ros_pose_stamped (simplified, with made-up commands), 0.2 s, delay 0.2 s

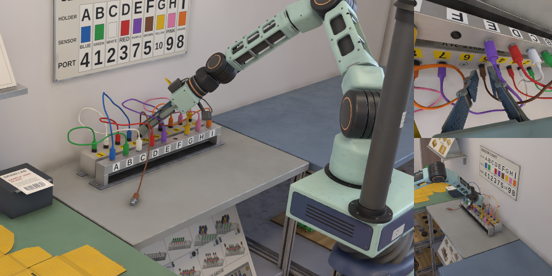R 696 20 95, 57 40 -71, -57 82 0, 24. Base. Camera -614 1305 855, 59 -70 -39, -74 -67 9
pose: {position: {x: 0.6955, y: 0.0195, z: 0.0954}, orientation: {x: -0.277, y: 0.883, z: 0.115, w: 0.362}}
gripper: {position: 0.0238}
base: {forward: 0.0000, left: 0.0000, turn_left: 0.000}

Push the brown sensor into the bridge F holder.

pose: {position: {x: 0.6684, y: -0.0006, z: 0.1525}, orientation: {x: -0.277, y: 0.883, z: 0.115, w: 0.362}}
base: {forward: -0.0001, left: 0.0000, turn_left: 0.000}
